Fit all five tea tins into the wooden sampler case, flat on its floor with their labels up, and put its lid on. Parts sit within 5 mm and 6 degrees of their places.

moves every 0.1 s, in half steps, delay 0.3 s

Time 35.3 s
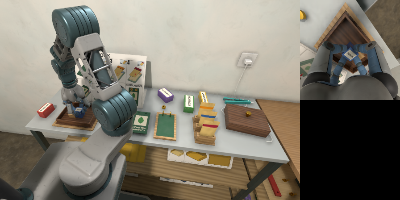C540 R410653401499600500401499512031t500476656i526500657m500526657r475500657e449538366

Rt500510496i482500491m501481491
hold
Rt500508497i486500494m501485493r513500494
Rt500503499i495500498m500495498r504500498
Rt500499500i501500500m500501500r499500500
Rt500497500i503500500m500503500r497500500
Rt500495500i505500500m500505500r495500500
Rt500493500i506500500m500507500r494500500
Rm500508501
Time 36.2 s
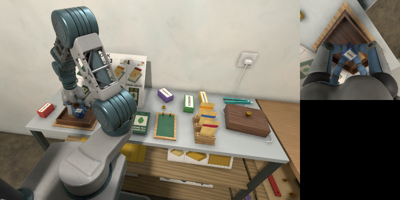C540 R409654401499600500401499512034t500474657i527500657m500527657r473500657e448538367

Rm500508501
R500498500
R500478500m500506501
R500458502m500502501
R508454504m500498500
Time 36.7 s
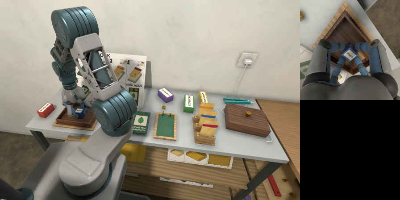C540 R409654401499600500401499512048t500467657i533500657m500533657r467500657e448538367

R516460506m500497500
R514476506
R506492502
Rm500499500
hold
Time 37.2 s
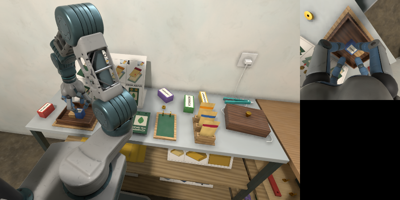C540 R411645402499600500401499512049t500466657i533500657m500535657r467500657e453535363

Rt500500501i501500501r499500501
Rt500491503i514500504m500508503r486500504
Rt500474506i541500504m500528506r458500504
Rt500458503i572500491m500542503r428500491
Rt500452497i573500479m500550497r427500479
hold
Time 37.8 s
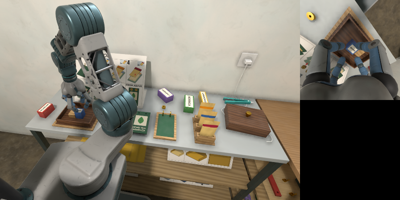C540 R412645402499600500401499512052t500464658i537500659m500535658r464500659e454535363

Rr479500487
Rt500495498i510500492r490500492
Rm500503499
R502500500t500505499m500495499
R518496500500504500500t500512500m500489500
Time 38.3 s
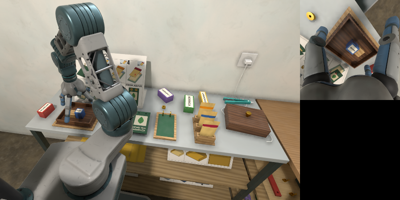C540 R412645402499600500401499512160t500408658i619500642m500591659r381500643e454535363

R540494501500508500500t500512500m500489500
R568490500500514500500t500512500m500489500
R586488500500518500500t500511500m500489500
R594488500500520500500t500511500m500490500
R594486500500522500500t500511500m500490500
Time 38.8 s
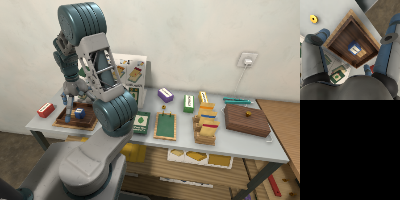C540 R416644402499600500401499515146t500418658i624500638m500583658r376500638e457534362

R594486502498522500500t500504500m500490500
R596486504498520500500t500504500m500497500
R594486502500520498500m500497500
R592484502500520498500
R594484504500520498500t500506500i498500501m500490500r502500501
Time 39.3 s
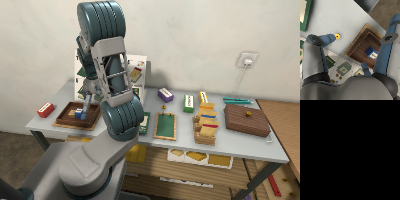C540 R440640403498600500406498533115t500434658i624500638m500568658r376500638e472532354

R596486506498520500500t500502500i500500499m500498500r500500499
R596488506498518500500t500507499i497500502m500491499r503500502
R596490508500518498500t500498500i502500499m500502500r498500499
R596490512500518498500i501500500m500503500r499500500
R594490516500518498500i502500499r498500499
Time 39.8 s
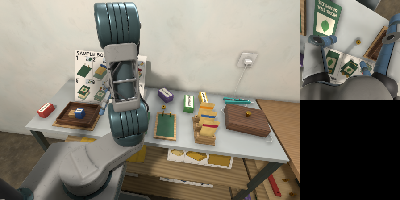C540 R466637404498600500413499550103t500439658i623500639m500561658r378500639e482531347

R592492520500518498500t500498500
R589494524500518498500
R591496526500516498500
R591498530500516498500
R585504542500516498500
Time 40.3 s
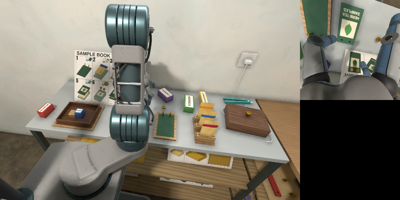C540 R491634408499600500423499564107t500437658i624500638m500563658r376500638e489531347

R577512556500516498500
R562518570502516498500
R550522579502516498500e528542569
R538526583502514498500
R532528583502512498500
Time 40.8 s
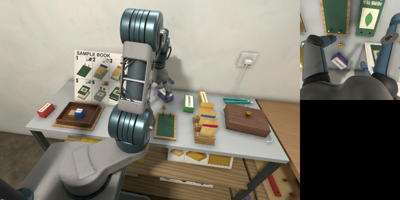C540 R514634419499600499433500574107t500437658i624500638m500563658r376500638e496536358

R526528579502508498500
R522526569502506498500
R515524546502506498500
R507520526
R502512510
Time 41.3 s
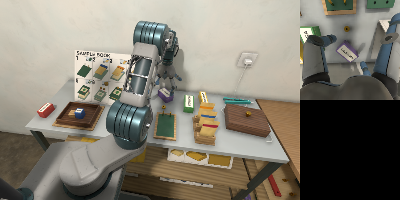C540 R525641440500600499442500582108t500437658i624500638m500563658r376500638e502549377

R500504504
hold
R498500500500500500500
R500500500
hold
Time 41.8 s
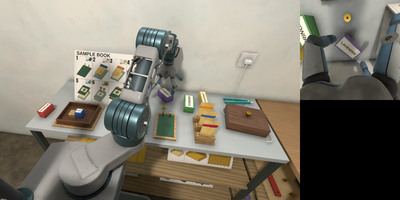C540 R527645447500600500445500583108t500437658i624500638m500563658r376500638e503554384

R500502500
R500514502
R502528502
R502538500
R500540498
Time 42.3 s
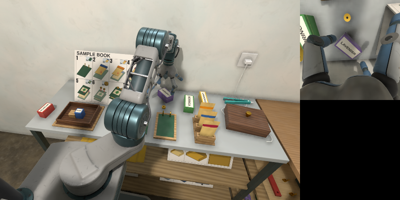C540 R527646447500600500445500583108t500437658i624500638m500563658r376500638e503555384

R500532500
R500522502
hold
hold
hold
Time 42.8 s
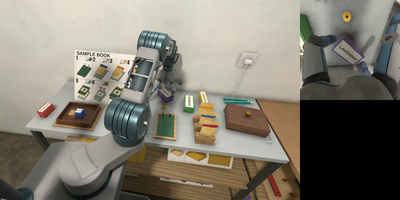C540 R527654447500600500445500583108t500437658i624500638m500563658r376500638e504558386

R500500500
Rt500505500m500496500
hold
Rt500505500
Rt500505500m500496500
Rt500505500m500496500
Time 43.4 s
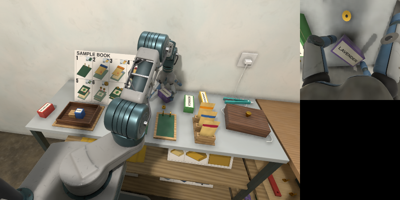C540 R527656447500600500445500583103t500439658i624500638m500562658r376500638e504559387

Rt500505500m500496500
Rt500505500m500495500
Rt500501500m500499500
Rt500505499i499500501m500491499r501500501
Rt500510498i495500504m500483497r504500504
Rt500514497i493500506m500477495r507500506
R500498500i493500506m500478496r507500506
R500494500t500515497i493500505m500477495r507500505
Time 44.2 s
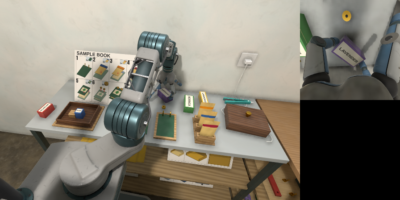C540 R527656447500600500445500583091t500447658i624500638m500557658r376500638e504559387

R500478494i493500505m500477496r507500505
R498462482i493500505r507500505
R487452454500504500500i493500505r507500505
R472446427500508500500i493500505r507500505
R452448413500514500500i493500504r507500504
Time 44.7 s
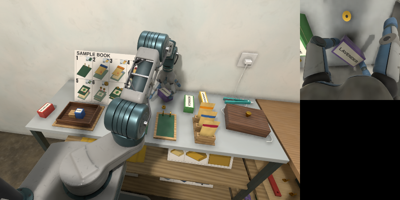C540 R527654447500600500445500583088t500448657i614500646m500555658r386500646e504557386

R436454412498518502500
R422462418498520502500
R412468424498522502500i497500502r503500502
R400474435498524502500i496500502r504500502e460466433
R387482449498524502500e461476447
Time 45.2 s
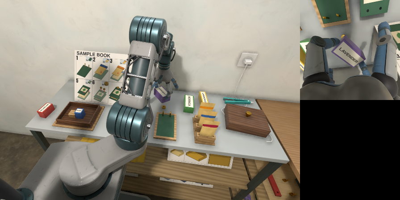C540 R518641429501600501453500588088t500448657i604500653m500555658r396500653e499541368

R381492465498524502500i499500500r501500500
R377498477498522502500i499500500r501500500
R374502485498520502500i498500501r502500501
R374504487498520502500
R374504489498520500500
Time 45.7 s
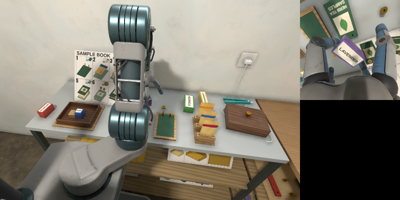C540 R492635413501600501473499596088t500448657i599500655m500555658r400500655e488532351

R374506491498520500500
R374508493500518502500
R376510493500518502500
R382510495500518502500
R390510499500518502500
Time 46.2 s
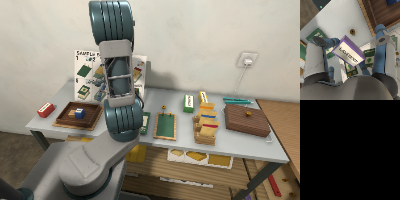C540 R458636409501600500492500600088t500448657i597500656m500555658r402500656e476531352

R406506500500514502500
R424506498500510502500
R450508497500506500500
R474512497500504500500
hold
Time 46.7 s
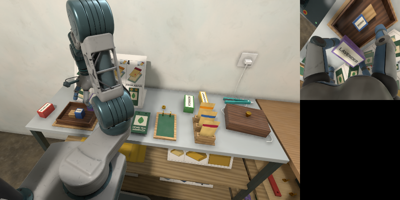C540 R428639407501600500509500600088t500448657i597500656m500555658r402500656e461531360

R500502500
R500500500
hold
hold
R502502496
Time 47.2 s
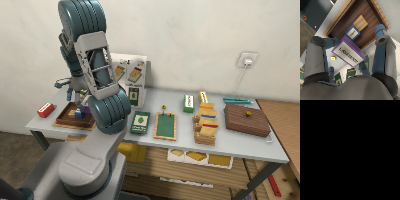C540 R421641407501600500512500599088t500448657i597500656m500555658r402500656e456532362

R504504492502500498500
R502504494
R500504496500500498500
R500510500
R500516500
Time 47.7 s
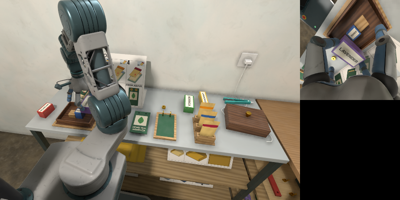C540 R421642406501600501512499599088t500448657i597500656m500555658r402500656e456532362

R498518502
R498522502
R498524500
R500526500e496510514
R502528500
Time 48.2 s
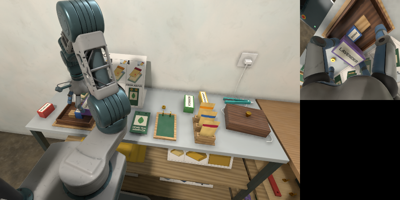C540 R421645406502600500512500599088t500448657i597500656m500555658r402500656e455533364

R504528502
R502522502
R502514500
R502506500
hold
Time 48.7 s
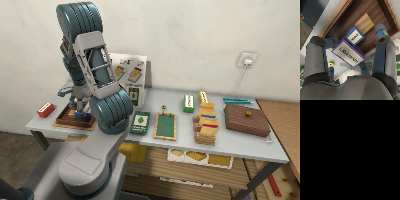C540 R421653406502600500512500599088t500448657i597500656m500555658r402500656e452535368

hold
R500502500t500507499m500488498
Rt500501500m500501500
Rt500498500m500502500
Rt500496500m500504500
Rt500491500i508500496m500507500r492500496
Rt500491500i515500491m500506500r485500491
Rt500495500i520500487m500502500r485500491
Ri517500488r486500490
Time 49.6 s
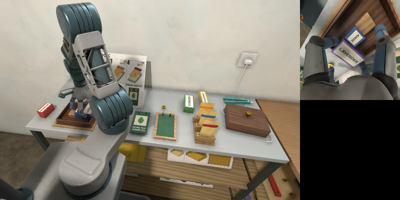C540 R421654406502600500512500599094t500445657i597500656m500558658r402500656e451536369

R500488500i512500491r487500490
R500468502i507500494r490500492
R506456502500502500500
R516456500500504500500i502500498r497500497
R544462497500512500500
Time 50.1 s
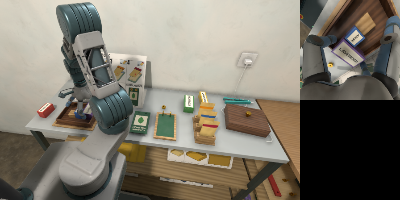C540 R421654406502600500512499599106t500438657i620500642m500563658r383500644e451535368

R582470492500522500500i501500499
R610474491500530500500
R622476491500534500500
R626480491500536500500
R626484489500538500500
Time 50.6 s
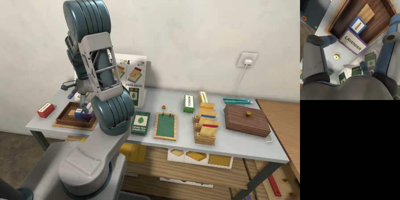C540 R431643406501600501521499598106t500438657i623500638m500562658r376500638e462532360

R626486489500538500500
R626486491500538500500
R628486491498538498500
R628486491500538498500
R626488497500540500500
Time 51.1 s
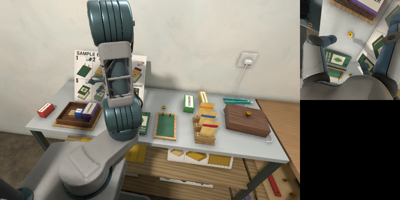C540 R464638404501600501552499585106t500438657i624500638m500562658r376500638e478530347

R626492503500542500500
R626498511500542498500e542510519
R624504517500542498500
R621506525500544500500
R619508539502544500500
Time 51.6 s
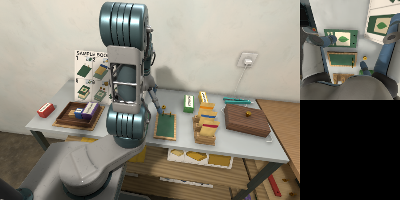C540 R498634403500600500580500561106t500438657i624500638m500562658r376500638e488530343

R617512547502544498500
R615516551500544498500
R609522553500544498500
R605528557502544498500
R595526554502538498500
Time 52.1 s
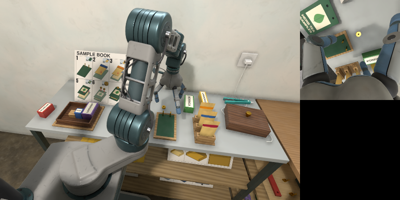C540 R531636411499600500597500524106t500438657i624500638m500562658r376500638e502536356

R581524548502528498500
R559522536502518498500
R533520523502510498500
R514514514502504498500
R504506508
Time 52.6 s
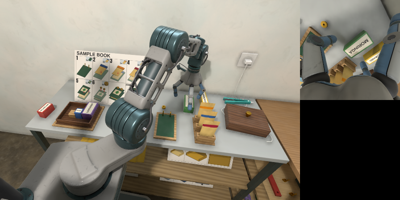C540 R558643425499600499599501488106t500438657i624500638m500562658r376500638e517552372

R500502502500500498500
hold
hold
R498512502t500513501m500488500
R498526502
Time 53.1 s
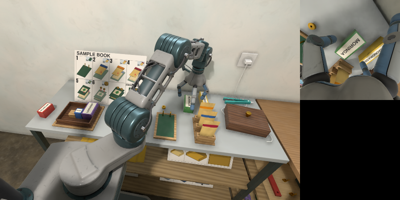C540 R563646428500600500599500483106t500438657i624500638m500562658r376500638e520557376

R496538502t500512500m500488500
R496540502m500494500
R498534500t500505500m500495500
R500524500t500501500m500499500
Rt500504499i499500501m500493499r501500501
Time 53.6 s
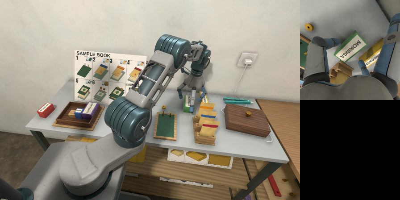C540 R562651428500600500599500483082t500450658i624500638m500552658r376500638e520558377

Rt500501500i501500500m500496500r499500500
R500500500t500504499i499500501m500494499r501500501
Rt500500501i501500500m500500501r499500500
Rt500504500m500495500
Rt500504500
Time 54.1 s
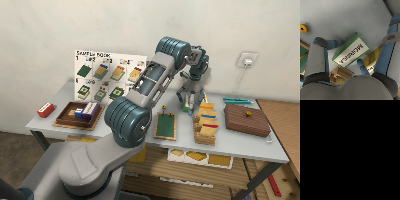C540 R562656428500600500599500483070t500456657i624500638m500545657r376500638e521560378

Rt500505500m500495500
Rt500505500m500495500
Rt500505500m500495500
Rt500505500m500495500
Rt500501500m500499500
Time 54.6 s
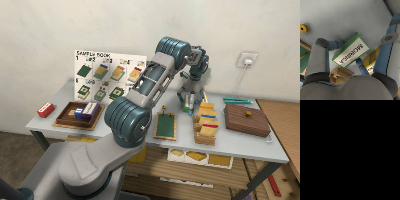C540 R562656428500600500599500483060t500461657i624500638m500539657r376500638e521560378

Rt500505498i498500501m500491497r502500501
Rt500510496i495500504m500483494r505500504
Rt500513495i493500506m500478491r507500506
Ri493500505m500479492r507500505
R500496500i493500505m500479492r507500505
R498492500i493500505r507500505
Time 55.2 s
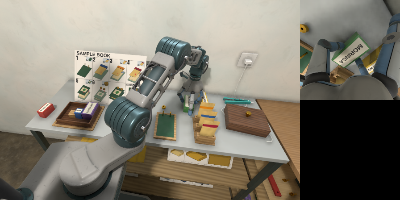C540 R562656428500600500599500483051t500465657i622500640m500536658r378500640e521560378

R492478498500498500500i493500505r507500505
R480466491500494500500i493500505r507500505
R455450477500484500500i493500504r507500504e473448465
R429440462500474500500i493500504r507500504
R411438452500466500500i493500504r508500504
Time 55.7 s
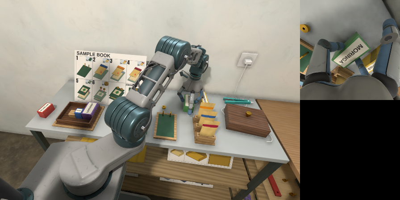C540 R561654428500600500599500484050t500466657i612500648m500535657r388500648e520559377

R399442447498462502500
R393452447498462502500i494500503r505500503
R393462449498462502500
R389472457498460502500
R385478465498460502500
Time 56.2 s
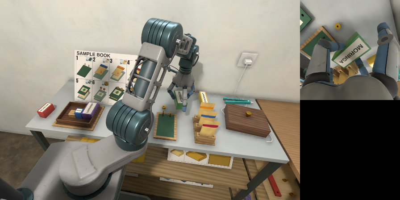C540 R542640418501600501600499508050t500466657i602500654m500535657r399500654e508541364

R379482473498462502500
R374486481498462502500e457486459
R374492489498464502500e465492469
R376496495498464502500
R376498505498466502500
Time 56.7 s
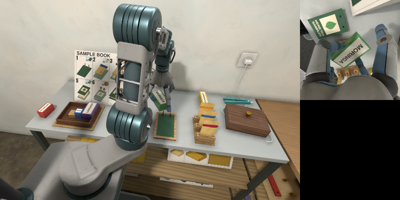C540 R513632407501600501590499543050t500466657i598500655m500535657r402500656e492531347

R376500509500466500500
R376506509500466500500
R374508507498468502500
R374510509498468502500
R376510513500468502500
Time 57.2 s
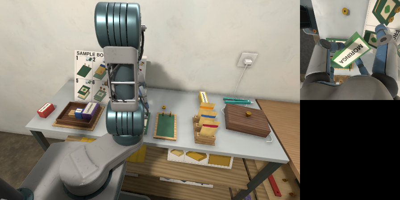C540 R480631406501600500572499569050t500466657i598500655m500535657r402500656e483530343

R378508515500470502500
R378508517500470502500
R378512517500470500500
R378516515500470500500
R382516517502470502500
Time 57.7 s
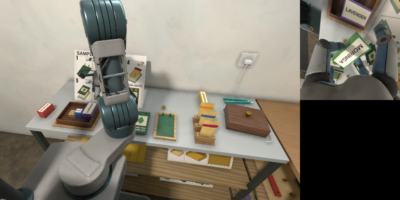C540 R446634408500600500548500587050t500466657i598500655m500535657r402500656e471530353

R390514517502472502500
R406512514500476502500
R422512510500482500500
R450512507500488500500
R472514503502494502500
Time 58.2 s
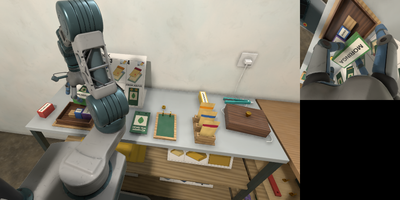C540 R414638412501600500523500597050t500466657i598500655m500535657r402500656e452533365

R488508502502496502500
hold
hold
R502500500
Rt500511497i508500496r494500497
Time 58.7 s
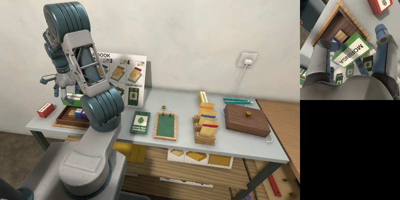C540 R401641414500600500512500599050t500466657i598500655m500535657r402500656e442536370

Rr492500496
Ri508500496r492500496
Ri508500495r492500495
Ri508500495r492500495
Ri508500495r493500495
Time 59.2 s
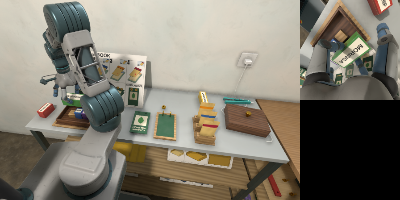C540 R401641414500600500512500599050t500465657i603500653m500535657r397500653e442536370

Ri508500495r494500495
Ri507500495r495500496
hold
hold
R500504502
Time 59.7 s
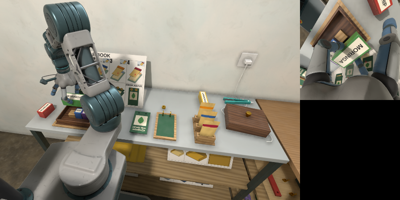C540 R401641414500600500512500599050t500465657i615500646m500535657r387500647e442536370

R502508502498502500500e504508508
R502512502
R502516500
R500520498
R502522496
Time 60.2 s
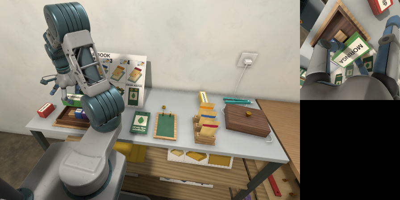C540 R401642414500600500513500599050t500465657i619500643m500535657r384500644e442537371

R502524498
R500526500
R498528502
R500528502
R500522500
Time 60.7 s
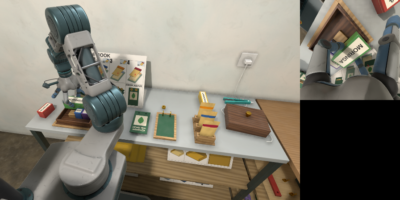C540 R402648414500600499513501599050t500465657i619500643m500535657r384500644e441538373

R500514500
R500506500
R500502500i503500498r493500494
Rr493500494
Rr493500494
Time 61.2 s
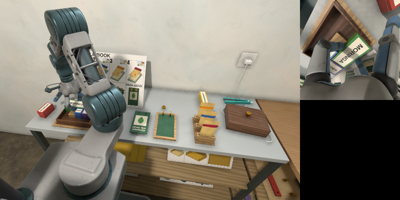C540 R401654414500600499513501599050t500465657i619500643m500534657r383500644e438541376

Rt500509498m500485495r497500497
Rt500503499i499500500m500495498r502500501
Rt500499500i499500501m500501500r504500503
Rt500497500m500503500r503500503
Rt500495500m500505500
